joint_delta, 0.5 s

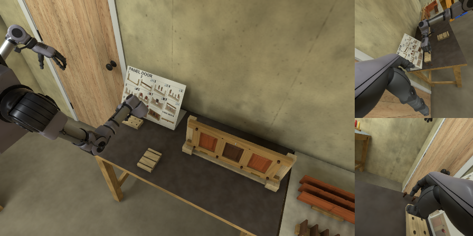R joints 18 1 78 55 -85 -69, 496 -108 100, -5 33 -94, 32 90 30, 13, tips 15 27 124, 22 66 125, 5 44 74, -11 40 66, -27 38 59. L joints 22 41 107 -107 96 143, 440 260 373, 0 1 -100, -50 87 1, 96, tips 15 12 123, 26 -105 124, 5 -106 125, -16 -106 122, -40 -102 103. Torso joints 730. Base. Camera -194 -817 1141, 60 29 -74, 45 -89 2

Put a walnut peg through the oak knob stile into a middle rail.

R525452434508490188499t500500500i500499500m500500500r500500499l500500500 L500500500501499500500 B500500500
